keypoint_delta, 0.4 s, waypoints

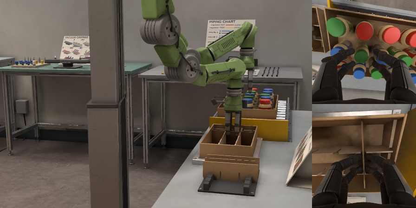R 304 477 1876, 0 100 0, 28 0 96, 2, tips 18 -10 146, 18 8 147, -18 8 146, -18 -9 146. L 395 338 2112, 0 100 0, 16 0 99, 44, tips 18 30 147, 18 -30 147, -18 -30 147, -18 30 147. Base. Camera 474, 0 19 98, 100 1 0

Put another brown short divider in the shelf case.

R500460480494500479506500521t500490500i500512500m500512500r500490500 L500500499502500506499500498t500500499i500500500m500500500r500500500 B500500500
